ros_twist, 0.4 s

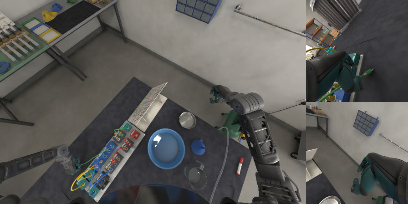R 468 -347 381, 4 16 -99, 97 -24 0, 12, tips 17 28 107, 17 66 107, 7 44 74, -10 41 66. L 56 547 68, 1 -18 -98, 100 9 0, 11, tips 17 -28 107, 17 -66 108, 7 -44 74, -10 -40 66. Base. Head 0 69. Camera 216 0 947, 36 0 -93, 0 -100 0

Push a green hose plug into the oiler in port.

right_twist: {linear: {x: 0.000, y: 0.000, z: 0.000}, angular: {x: 0.00, y: 0.00, z: 0.00}}
right_gripper: {position: 0.012}
right_thumb: {thumb_x: 0.000, thumb_y: 0.000, thumb_z: 0.000}
right_index: {index_x: 0.000, index_y: 0.000, index_z: 0.000}
right_middle: {middle_x: 0.000, middle_y: 0.000, middle_z: 0.000}
right_ring: {ring_x: 0.000, ring_y: 0.000, ring_z: 0.000}
left_twist: {linear: {x: -0.041, y: 0.018, z: -0.022}, angular: {x: 0.09, y: -0.01, z: 0.11}}
left_gripper: {position: 0.012}
left_thumb: {thumb_x: 0.000, thumb_y: 0.000, thumb_z: 0.000}
left_index: {index_x: 0.000, index_y: 0.000, index_z: 0.000}
left_middle: {middle_x: 0.000, middle_y: 0.000, middle_z: 0.000}
left_ring: {ring_x: 0.000, ring_y: 0.000, ring_z: 0.000}
cmd_vel: {linear: {x: 0.000, y: 0.000}, angular: {z: 0.000}}
head: {pan: 0.00, tilt: 0.00}
